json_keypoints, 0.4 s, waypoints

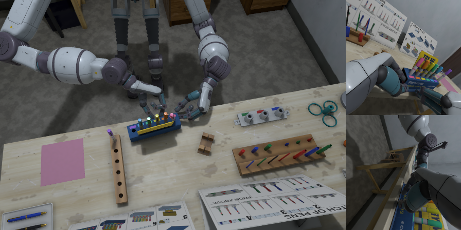R 664 143 25, 70 21 -68, -25 97 4, 7, tips 22 39 153, 23 78 155, 9 55 93. L 664 246 40, 25 -85 -45, -96 -29 0, 3, tips 21 -41 153, 24 -75 155, 9 -55 93. Base. Camera 1138 203 987, -44 1 -90, 1 100 1
{"right": {"points": [579.7, 118.3, 106.9, 667.5, 130.2, 24.8, 660.5, 156.7, 25.8], "thumb": [21.6, 38.6, 153.0], "index": [23.4, 78.2, 154.6], "middle": [8.6, 54.6, 93.2]}, "left": {"points": [633.1, 348.1, 94.7, 652.5, 242.3, 40.1, 674.9, 249.0, 40.1], "thumb": [21.3, -41.0, 153.5], "index": [23.9, -75.0, 154.9], "middle": [8.9, -54.5, 93.3]}, "base": [0.0, 0.0, 0.000]}

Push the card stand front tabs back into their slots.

{"right": {"points": [579.7, 118.4, 106.5, 667.7, 130.0, 24.5, 660.6, 156.9, 25.5], "thumb": [21.7, 38.5, 153.1], "index": [23.6, 78.8, 155.1], "middle": [8.6, 53.7, 93.0]}, "left": {"points": [636.7, 336.9, 90.1, 656.2, 231.2, 35.5, 678.4, 237.9, 35.4], "thumb": [21.5, -41.3, 153.9], "index": [23.8, -75.1, 154.9], "middle": [8.9, -54.5, 93.4]}}
